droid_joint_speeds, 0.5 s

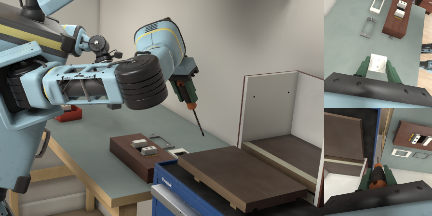R joints 126 55 -88 123 -95 83 -144, 471 -218 294, 45 9 -89, -50 85 -17, 33. L joints 71 86 -61 118 -70 59 -50, 400 335 135, 17 -54 -82, -96 -30 0, 44. Torso joints 470. Base. Camera -88 -1563 728, 32 90 -31, 95 -32 5

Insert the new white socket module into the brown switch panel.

[0.00, 0.00, 0.00, 0.00, 0.00, 0.00, 0.00, 1.00, 0.27, -0.59, -0.20, 0.24, -0.57, 0.03, 0.86, 0.69, 0.000, 0.000, 0.000, 0.000]
